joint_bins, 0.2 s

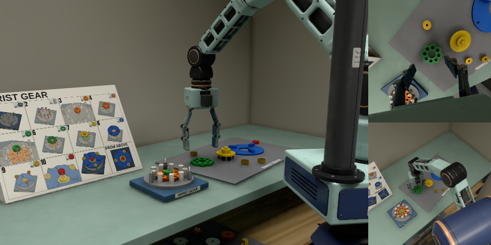R joints -30 39 5 92 -4 49 21, 479 292 82, -1 0 -100, 26 -97 0, 90. Torso joints 381. Base. Camera -691 492 386, 97 -12 -19, -12 -99 0

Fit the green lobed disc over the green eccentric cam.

132 135 128 124 128 125 122 166 128 128 128 128
